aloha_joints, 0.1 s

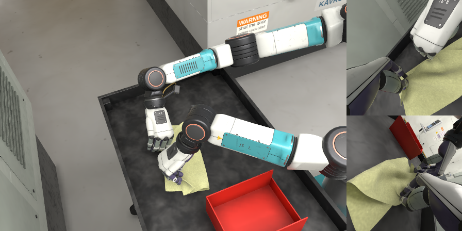R joints 81 24 -53 38 95 -79 -90, 722 -178 858, 26 4 -97, -4 100 3, 0, tips 15 48 121, 21 61 122, 4 47 123, -13 49 119, -28 51 107. L joints 92 -1 -76 43 63 -75 32, 709 -56 888, -21 5 -98, -96 20 21, 0, tips 16 -52 120, 22 -66 123, 4 -45 122, -13 -51 119, -28 -53 107. Torso joints 303. Camera 853 438 1698, -19 -64 -74, -93 36 -8
[1.601, -0.010, -1.325, 0.756, 1.102, -1.301, 0.552, 0.00, 0.016, -0.052, 0.120, 0.022, -0.066, 0.123, 0.004, -0.045, 0.122, -0.013, -0.051, 0.119, -0.028, -0.053, 0.107, 1.414, 0.411, -0.926, 0.671, 1.654, -1.377, -1.576, 0.00, 0.015, 0.048, 0.121, 0.021, 0.061, 0.122, 0.004, 0.047, 0.123, -0.013, 0.049, 0.119, -0.028, 0.051, 0.107, 0.303]

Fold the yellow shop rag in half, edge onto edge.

[1.601, -0.010, -1.325, 0.757, 1.102, -1.301, 0.552, 0.00, 0.018, -0.069, 0.111, 0.021, -0.053, 0.120, 0.005, -0.042, 0.120, -0.013, -0.051, 0.119, -0.028, -0.052, 0.107, 1.418, 0.409, -0.926, 0.667, 1.652, -1.381, -1.576, 0.00, 0.017, 0.065, 0.112, 0.020, 0.051, 0.120, 0.004, 0.042, 0.120, -0.013, 0.049, 0.119, -0.028, 0.051, 0.107, 0.303]
